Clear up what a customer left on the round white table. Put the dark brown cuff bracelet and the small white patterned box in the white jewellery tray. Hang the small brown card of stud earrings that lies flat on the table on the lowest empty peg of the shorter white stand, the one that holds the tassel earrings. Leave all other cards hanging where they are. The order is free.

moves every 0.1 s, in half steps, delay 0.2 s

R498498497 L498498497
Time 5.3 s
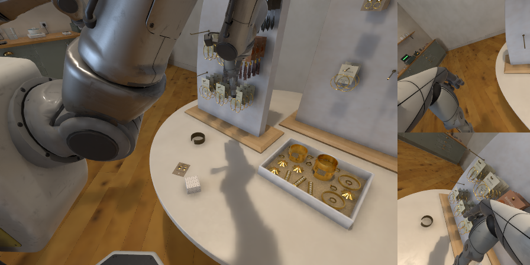C535 R525562403500600500505500600103t509490633i525612635m507613635r489613631e520459306 L414547447500600500495500400104t509510633i525388635m506387635r489387631e326509416

hold
Rr500489501
Rr499455493
Ri501500500r499437468
Rr500447443
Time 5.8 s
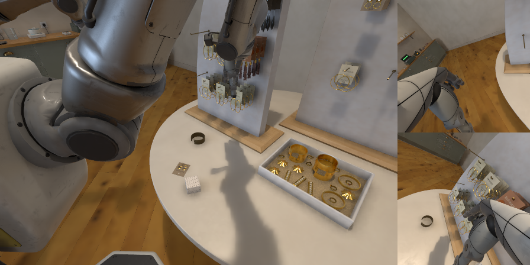C535 R525562402500600500505500600103t509490633i525612635m507613635r489606632e519459306 L414547447500600500495500400104t509510633i525388635m506387635r489387631e326509416

Rr501476450
hold
Rr501500492
hold
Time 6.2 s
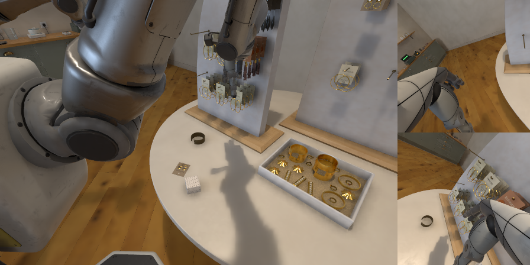C535 R525562402500600500505500600103t509490633i526612635m507613635r489543576e519459306 L414547447500600500495500400104t509510633i525388635m506387635r489387631e326509416

R497498499
R495496503504494499500
R489492509508486497500
R485486517512476497500
R478482524517466496500
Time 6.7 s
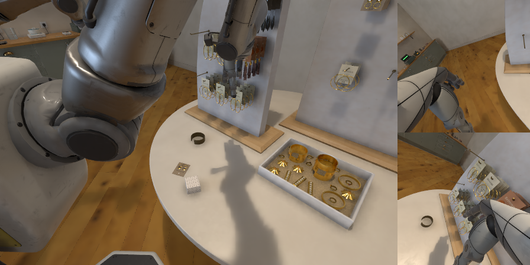C535 R525561403500600501503499600103t509490633i526612635m507613635r489543572e520459306 L414547447500600500495500400104t509510633i525388635m506387635r489387631e326509416

R469480530523458495500
R460478531529448493500
R453476531533440492500e558556493
R445474526537432490500e561564498
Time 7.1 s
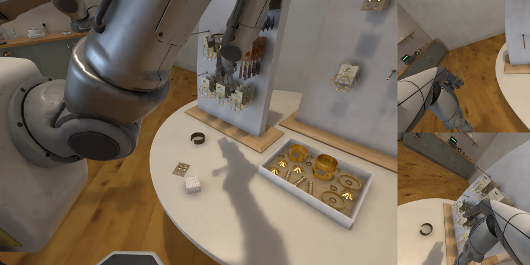C535 R521558409502599512481488597103t509490633i526612635m507613635r489543572e525464304 L414547447500600500495500400104t509510633i525388635m506387635r489387631e326509416

R434480520541424485500e566572502
R423484510544418483500e567580511
R415492501547412481500e565586519
R410504487550406477500e561592531
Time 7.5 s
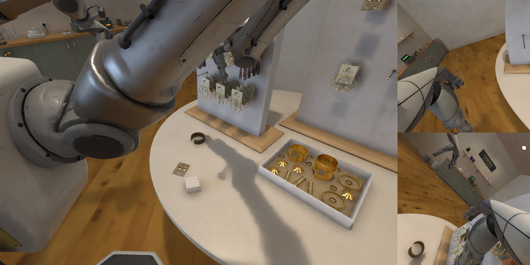C535 R510553416498593537437470572103t509490633i526612635m506613635r489543572e537475302 L414547447500600500495500400104t509510633i525388635m506387635r489387631e326509416

R409518474552402473500e557596544
R408532462551398471500e553598556
R413550452551392469500
R422568446549390465500
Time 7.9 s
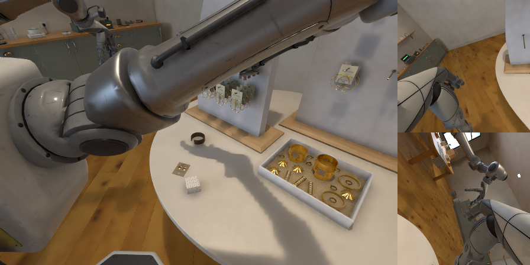C535 R492553415480577561405470507103t509490633i526612635m506613635r489543572e549493307 L414547447500600500495500400104t509510633i525388635m506387635r489387631e326509416

R438584445546390465500e525592593
R453594450542390463500e515582603
R469600456539390458500e503572610
R486604468534394454500e492564615
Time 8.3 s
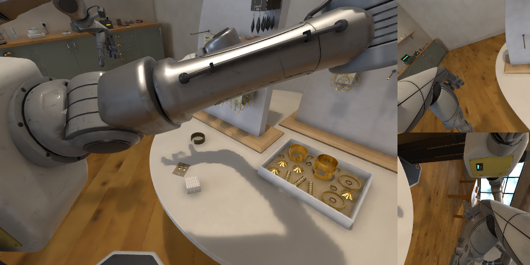C535 R475566405449562559427504432103t509490633i526612635m506613635r489543572e556511321 L414547447500600500495500400104t509510633i525388635m506387635r489387631e326509416

R505600485530398451500e480556619
R520590501526404449500e470542615
R531580518521410448500e462530613
R536566534517418446500e455520611
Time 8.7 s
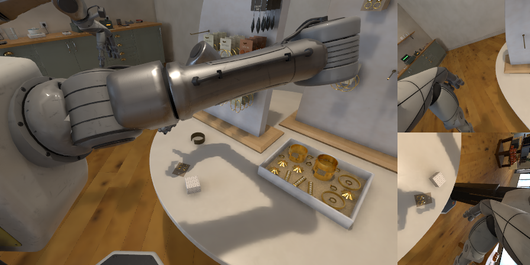C535 R471587398433568530499539408103t509490633i526612635m506613635r489543572e555523343 L414547447500600500495500400104t509510633i525388635m506387635r489387631e326509416

R539548544517428446500
R538532551515436447500
R536518555512446449500
R529506555510454453500
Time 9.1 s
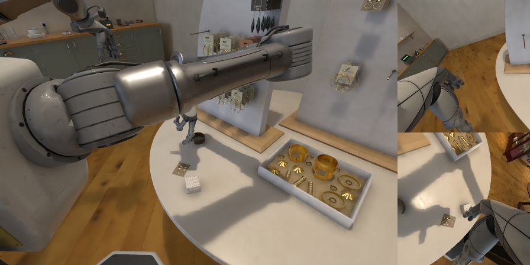C535 R479602403450586505562540433103t509490633i526612635m506613635r489543572e548528363 L414547447500600500495500400104t509510633i525388635m506387635r489387631e326509416

R524498551510464460500
R519492543509472466500
R512490533509480473500
R507492522505488482500
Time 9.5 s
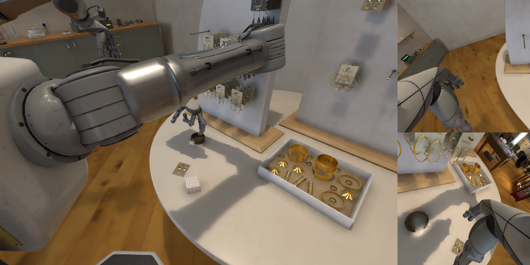C535 R487605414478597499590520462103t509490633i526612635m506613635r489543572e539527376 L414547447500600500495500400104t509510633i525388635m506387635r489387631e326509416

R502496511502494489500
hold
hold
hold
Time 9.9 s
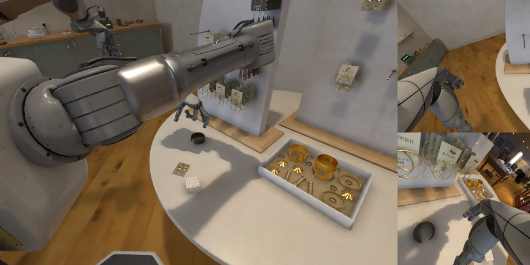C535 R490604419491600500596508472103t509490633i526612635m506613635r489543572e535526381 L414547447500600500495500400104t509510633i525388635m506387635r489387631e326509416

hold
hold
R498496497
hold
R498496497
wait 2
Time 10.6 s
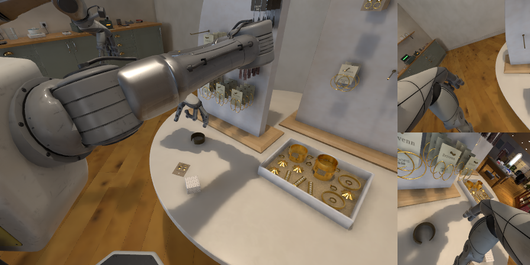C535 R490604419492600500596508472103t509490633i526612635m506613635r489543572e535526381 L414547447500600500495500400104t509510633i525388635m506387635r489387631e326509416

R498506508t500503501i500498501m500499500e489498512
R503518522501500497500t501506501i500495501m500495500e483496518
R507536543500500493500i500495500e472508530
R511552557501500490500t501504500i500499499m500495500 L497500499
R511560564501498490500t501503499i500503498m500495500
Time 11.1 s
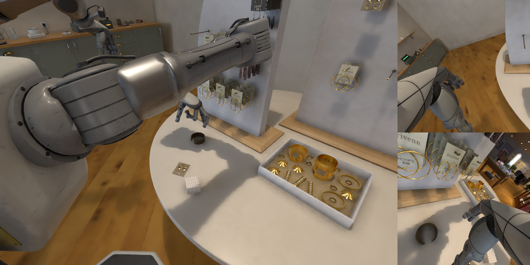C535 R491607422493600500596507472097t509494634i526606637m506610635r489543572e533525383 L414547447500600500495500400104t509510633i525388635m506387635r489387631e326509416

R513566561500498493500t501503500m500495500
R514568543501500494500t500501500i500507498m501500500
R514564524t500511501i500502499m500495500r500500499
R510548512t500501500i500507498m500499500
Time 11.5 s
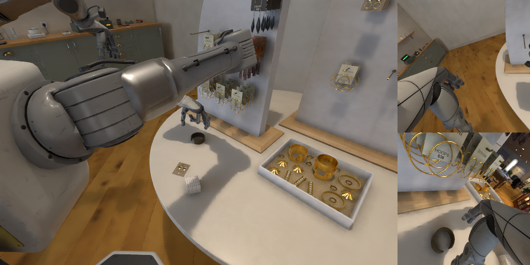C535 R494620436499600499596501473088t510499634i525603637m506604635r489543572e526532390 L414547447500600500495500400104t509510633i525388635m506387635r489387631e327510415

R506530506i501503498
R503514501i501504498
Rr500500501
Ri500504498
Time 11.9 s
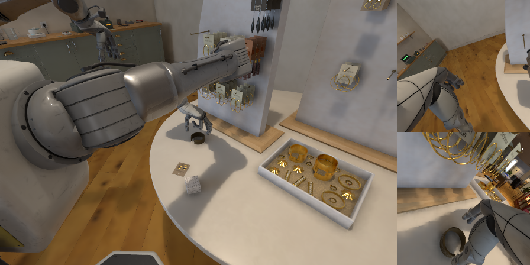C535 R496630438500600500596500473086t510501634i525605637m507602635r489543571e524538392 L414547447500600500495500400104t509510633i525388635m506387635r489387631e326510415

hold
Rt500503500i500507498m500499500
Rt501518501i500501500m500491500r500500498
Rt500499500i500507498m501500500r500500499
Ri500503498m500502500
Rm500505500r500500501
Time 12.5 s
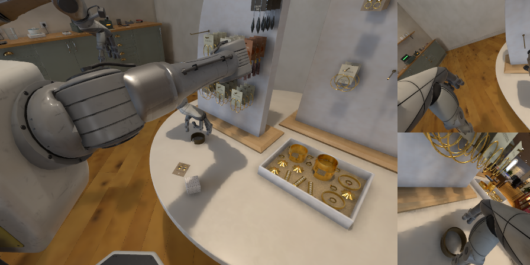C535 R496630438500600500596500473081t511505634i525605637m507600635r489543571e524539392 L414547447500600500495500400104t509510633i525388635m506387635r489387631e326510415

hold
Ri501503498
R497500499i501504498
R499514498t500502500i501506498m500499500
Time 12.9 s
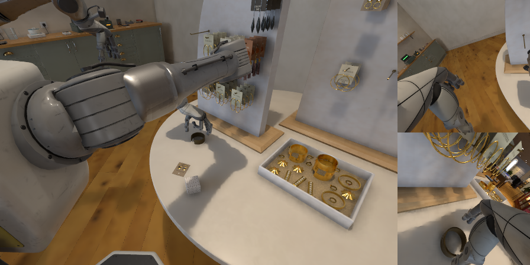C535 R496630438500600500596500473087t510500634i525604637m507602635r489543571e524539392 L414547447500600500495500400104t509510633i525388635m506387635r489387631e326510415

R499530498t500515501i500502500m500493500r500500498
R501540497t501525500i500496501m500488499r500500497
R500538500t499496499i500507498m500502500r500500501
R499526498t498487499i500504498m500507500r500500502
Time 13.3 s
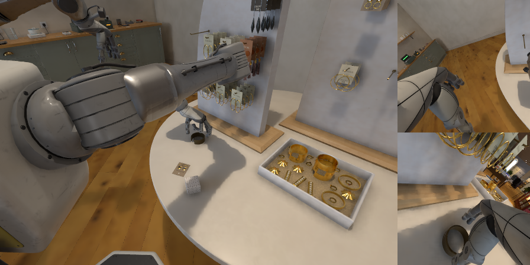C535 R496634438500600500596500473077t511508635i525605637m507598635r489543570e523541393 L414547447500600500495500400104t509510633i525388635m506387635r489387631e326510415

R499516498i500504498
R498506497i500501499
hold
hold
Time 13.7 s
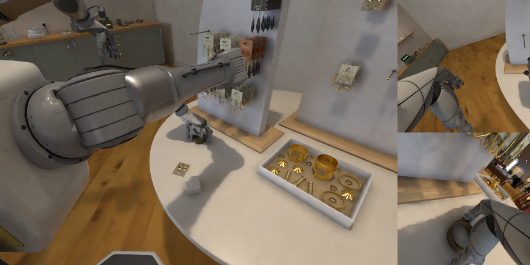C535 R496640438500600500596500473086t510500634i525604637m507602635r489543571e522545393 L414547447500600500495500400104t509510633i525388635m506387635r489387631e327510415

Rt500501500i501506498m500499500
Rt500506500m500497500r500500498
Rt500501500i501508498m500498500r501500500
Rt500502500i500504498m500496500r500500501
R499498498t501504500i500499499m500493500r500500501
Rt501508500i500492499m500491500
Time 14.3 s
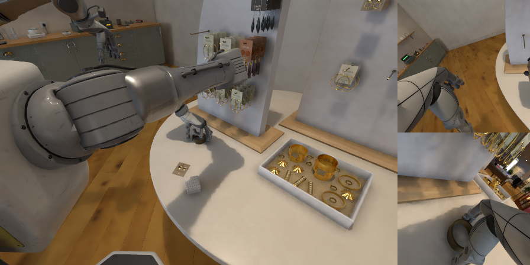C535 R496640438500600500596500473084t511503634i526606637m507600635r489543570e522545393 L414547447500600500495500400104t509510633i525388635m506387635r489387631e326510415

Rt502510500i500490500m500489500
Rt502510500i500490500m500495500
Rt501503500i500490500m500495500
Rt500497500i500490500m500501500
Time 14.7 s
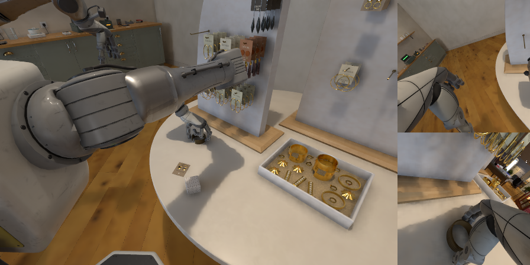C535 R496640438500600500596500473070t512509634i526600636m507591635r489543572e522545393 L414547447500600500495500400104t509510633i525388635m506387635r489387631e326510415

Rt500501500i500502500m500498500
Rt500507500i500503500m500497500r500500498
Rt501513499i499500500m500493499r500500497
Rt501513499i500496500m500493499r500500497
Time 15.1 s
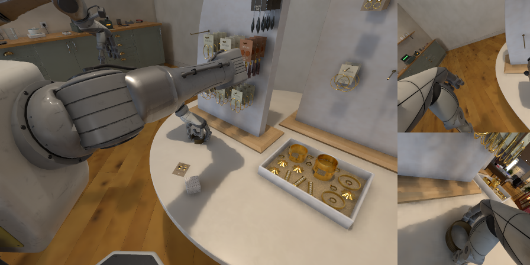C535 R496640438500600500596500473063t512510634i526590636m507590635r489543572e522545393 L414547447500600500495500400104t509510633i525388635m506387635r489387631e326510415

Rt500511499i500496500m500491499r500500497
Rt500511499i500497500m500490498r500500497
Rt500511499r500500497
Rt500511499r500500497
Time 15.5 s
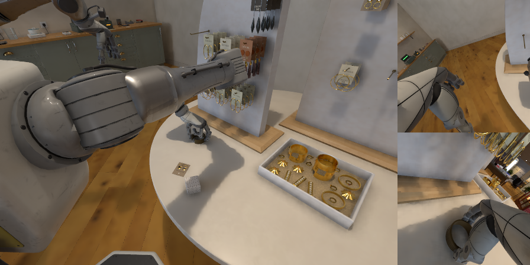C535 R496640438500600500596500473060t513514634i525591636m507589636r489543568e522545393 L414547447500600500495500400104t509510633i525388635m506387635r489387631e326510415

Rt500511499r500501497
R499494498t500511499r500501497
R496480498t500511499r500501497
R495462496t500511499r500501498
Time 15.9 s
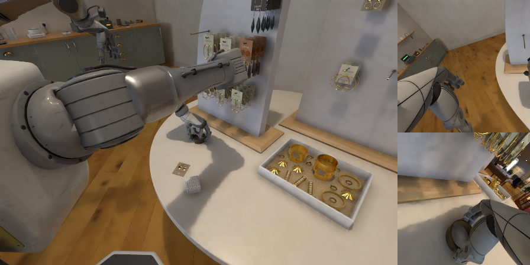C535 R496640438500600500596500473059t513514634i525591636m507589635r489544564e522545393 L414547447500600500495500400104t509510633i525388635m506387635r489387631e326510415

R492432488500498500500t500511499
R493412478t500511499r500502499
R509420463500496500500t500511499
R531446446499492498500t500511499
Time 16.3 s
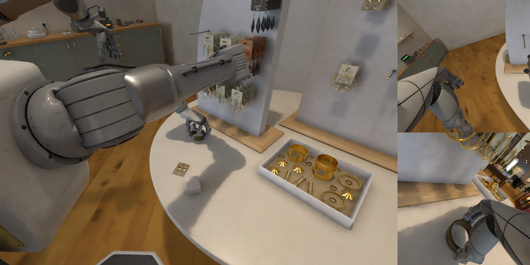C535 R496633438500600500596500473059t513514634i525590636m507589635r489545561e523540392 L414547447500600500495500400104t509510633i525388635m506387635r489387631e326510415

R555472430499488498500t500512499
R567488420497486499500t500512499
R574494416498484501500t500511499
R574494416498484501500t500511499
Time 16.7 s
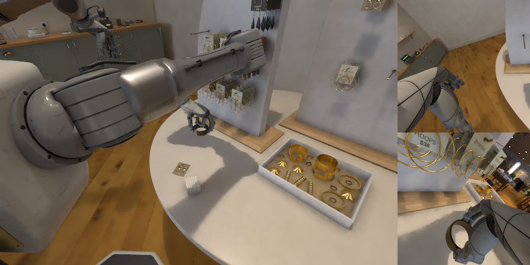C535 R501621428500600501598500479059t513514634i525590636m507589635r489547560e533531384 L414547447500600500495500400104t509510633i525388635m506387635r489387631e326510415

R572494417500484500500t500511499
R575494417499484498500t500512499
R577494421499484498500t500512499
R580494426499486498500t499511499
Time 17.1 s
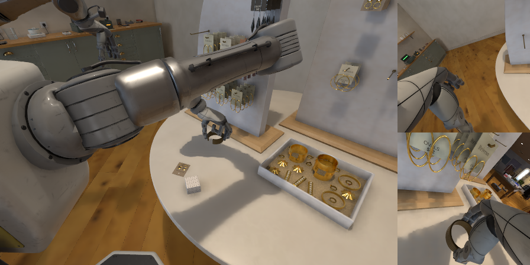C535 R517620411499600501600501490059t513514634i525590636m507589635r489547560e546525365 L414547447500600500495500400104t509510633i525388635m506387635r489387631e326510415

R584496431499486498500t499511499
R587496436499484498500t499512499
R590494441500484500500t499512499
R592492444500484500500t499512499
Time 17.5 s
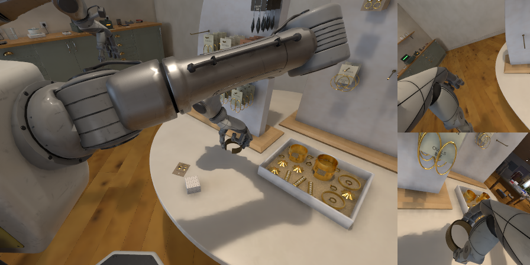C535 R534620395500600500600500501059t513514634i525590636m507589635r489547560e554518344 L414547447500600500495500400104t509510633i525388635m506387635r489387631e326510415

R597492448500484500500t499512499
R599494454500484500500t499511499
R600494456500486500500t499511499
R601494457502484499500t499512499
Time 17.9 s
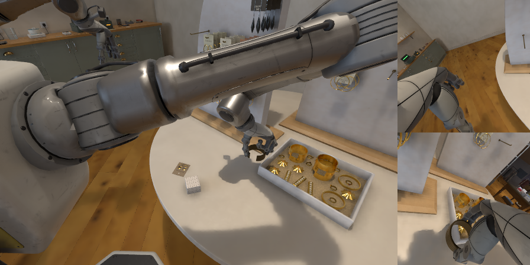C535 R553619384500600499599500514059t513514634i525590636m507589635r489547560e556511322 L414547447500600500495500400104t509510633i525388635m506387635r489387631e326510415

R598496460502484499500t499512499
R590502462502486499500t499512499
R566522473502492499500t499511499
R539544484502496499500t499511499
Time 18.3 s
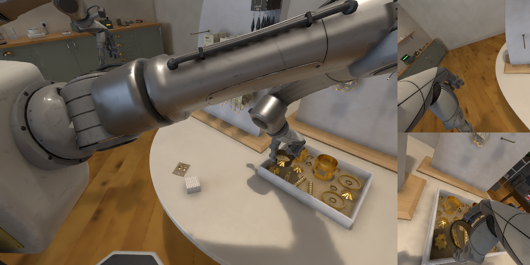C535 R574619375500600499597501525059t513514634i525590636m507589635r489547560e554506308 L414547447500600500495500400104t509510633i525388635m506387635r489387631e326510415

R516560492t499511499
R503562498t499512499
R497548499t499512499
R496528498t499511499
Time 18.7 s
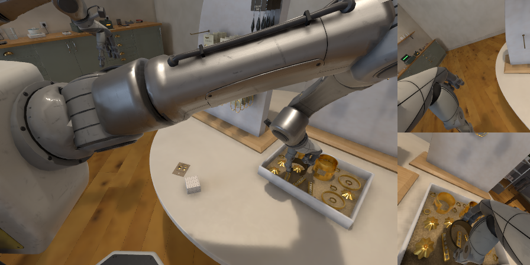C535 R585627371500600499596500529059t513514634i525590636m507589635r489547560e555508311 L414547447500600500495500400104t509510633i525388635m506387635r489387631e326510415

R496512498t499511499
R497506499t499512499
Rt499512499
R497498499500498500500t499511499
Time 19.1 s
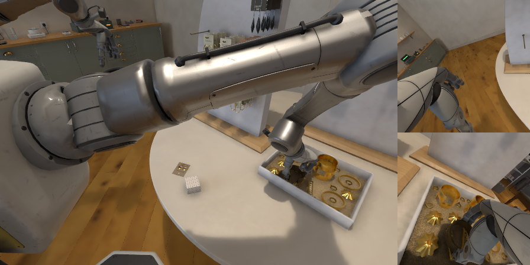C535 R585635371500600500596500529059t513514634i525590636m507589635r489547560e556512316 L414547447500600500495500400104t509510633i525388635m506387635r489387631e326510415

Rt499511499
Rt498511499
Rt499509499i500499500m500493499
Rt500503500m500498500
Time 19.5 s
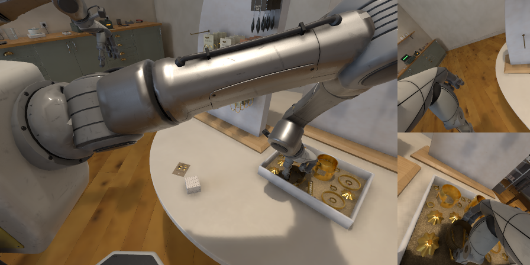C535 R585635372500600500595500530059t513514634i525590636m507589635r489547560e556512316 L414547447500600500495500400104t509510633i525388635m506387635r489387631e326510415

Rt500499500i500501500m500501500
hold
Rt500499500i500501500m500501500
Ri500502500m500501500
Rt500497500i500504500m500503500
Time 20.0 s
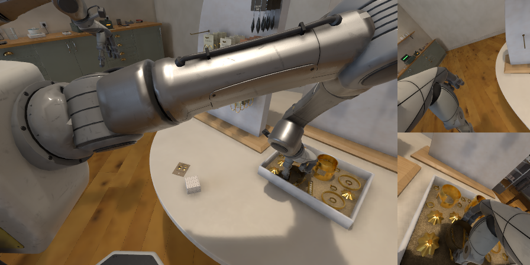C535 R585635372500600500595500530062t512512634i525591636m507590636r489547560e556512316 L414547447500600500495500400104t509510633i525388635m506387635r489387631e326510415

Rt499494500i500505500m500504500r500499503
Rt499495500i500503500r500499506
Ri500501500r500499506
Ri500499500r500499506
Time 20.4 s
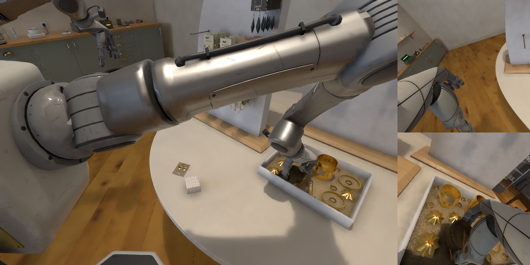C535 R585635372500600500595500530068t512510634i525595636m507593636r489546561e556512316 L414547447500600500495500400104t509510633i525388635m506387635r489387631e326510415

Rr500498505
hold
Rr500499502
hold
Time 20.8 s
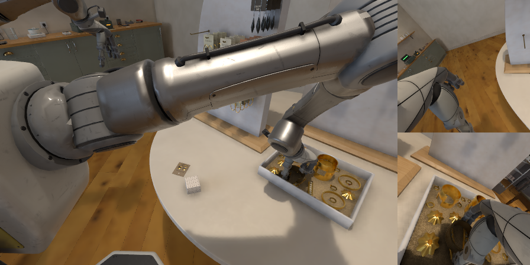C535 R585635372500600500595500530072t511507634i525596636m507595636r489544569e556512316 L414547447500600500495500400104t509510633i525388635m506387635r489387631e326510415

R499496498
R499484498
R497464499
R496434498
R493414497500504500500e486468442
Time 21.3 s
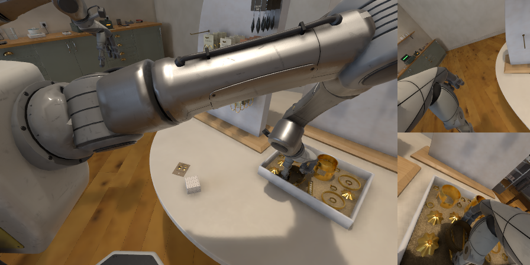C535 R585634372500600500595500530072t511507634i525595636m507595636r489543571e556511316 L414547447500600500495500400104t509510633i525388635m506387635r489387631e326510415

R475424495500512500500e488476453
R456448495501520502500t500501500m500499500
R440476496500530500500i500501500
R428492497500536500500t500505500i500499500m500497500r500500499
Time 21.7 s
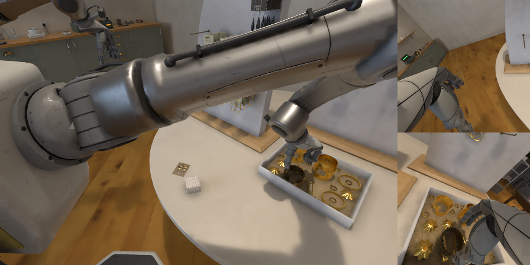C535 R583620371500600500596500526072t511507634i525595636m507595636r489543571e553505305 L414547447500600500495500400104t509510633i525388635m506387635r489387631e326510415

R421500497498538501500t500501500m500499500r500500501
R420500495498540501500t500502500i500499500m500498500r500500501
R422500494500540500500t500499500i500499500m500501500r500500501
R420502495500540500500
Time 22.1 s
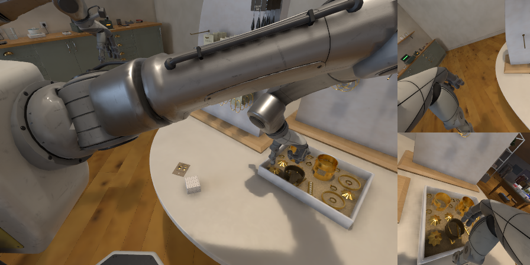C535 R569617371500600501600500503068t512509634i525595636m507593636r489543571e554506308 L414547447500600500495500400104t509510633i525388635m506387635r489387631e326510416

R420502495498540501500
R420502495498540501500
R420502495498540501500
R420502495498540501500
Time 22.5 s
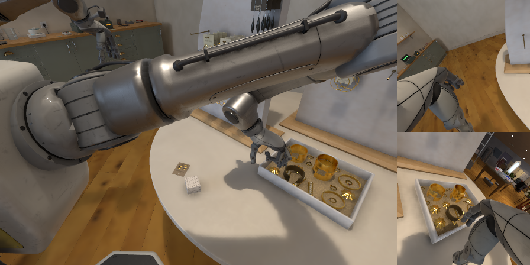C535 R553617370500600501597500475069t512509634i525594636m507593636r489543572e555509318 L414547447500600500495500400104t509510633i525388635m506387635r489387631e326510415

R422500494498540501500
R420500495498540501500e494526571
R420502495498540501500e491524573
R421502497500540500500
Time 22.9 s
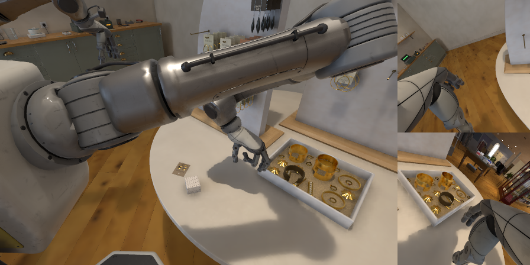C535 R538617369500600501586500449069t512509634i525594636m507594636r489543572e556514330 L414547447500600500495500400104t509510633i525388635m506387635r489387631e326510416

R422502494500540500500
R420502495498540501500
R420500495498540501500
R420500495498540501500
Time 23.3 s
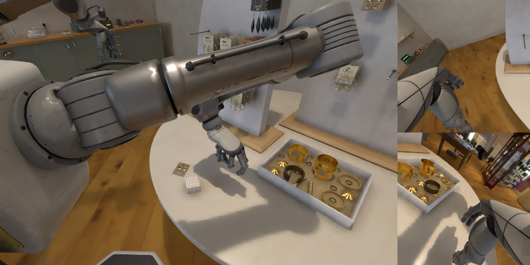C535 R522618368501600501568500427069t512509634i525594636m507594636r489543572e554519343 L414547447500600500495500400104t509510633i525388635m506387635r489387631e326510415

R420502495501540502500
R422502494501538502500
R423506493499538503500e482522545
R432514495498534501500e484522544
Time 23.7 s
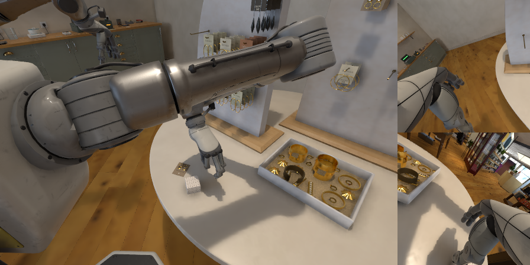C535 R506618368501600501545500411069t512509634i525594636m507594636r489543572e552525353 L414547447500600500495500400104t509510633i525388635m506387635r489387631e326510415

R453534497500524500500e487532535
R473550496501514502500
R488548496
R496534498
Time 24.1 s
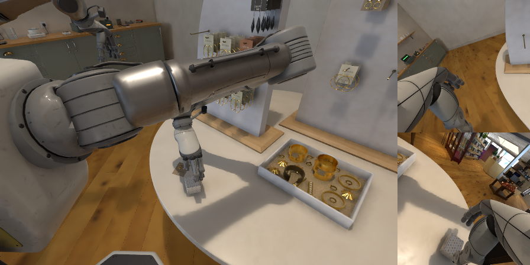C535 R493621367501600500523500403069t512509634i525594636m507594636r489543572e548530361 L414547447500600500495500400104t509510633i525388635m506387635r489387631e326509416

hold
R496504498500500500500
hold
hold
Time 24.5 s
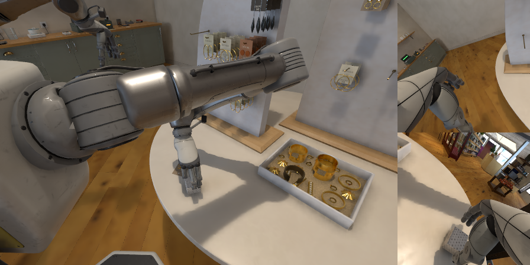C535 R492629367500600500521500402069t512509634i525594636m507594636r489543572e548535363 L414547447500600500495500400104t509510633i525388635m506387635r489387631e326510415

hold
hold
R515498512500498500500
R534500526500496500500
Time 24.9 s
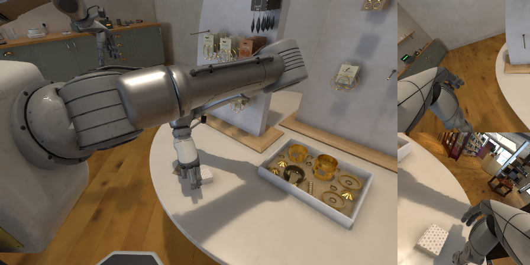C535 R492629367500600500521500402069t512509634i525594636m507594636r489543572e547535363 L414547447500600500495500400104t509510633i525388635m506387635r489387631e326510415

R546500537500494500500
R549502537500494500500
R536514529
R519528514
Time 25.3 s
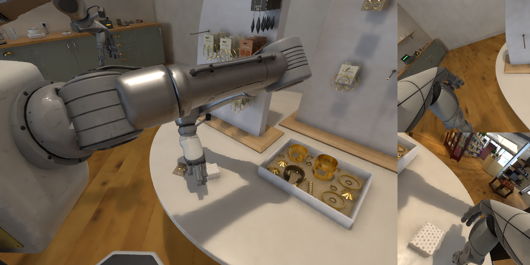C535 R498629372500600500523500403069t512509634i525594636m507594636r489543572e548534362 L414547447500600500495500400104t509510633i525388635m506387635r489387631e326510415

R505538504
R500538500502498499500
R499530498
R499518498
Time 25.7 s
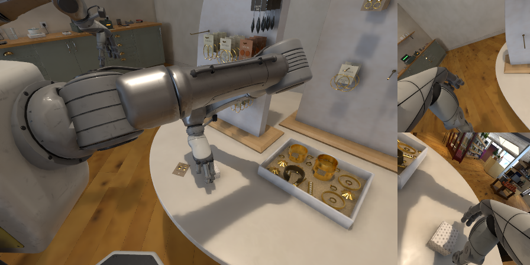C535 R503634376500600500525500403069t512509634i525594636m507594636r489543572e548536362 L414547447500600500495500400104t509510633i525388635m506387635r489387631e326510415

hold
hold
Rt500501500m500498500
Rt501504500i500497500m500495500
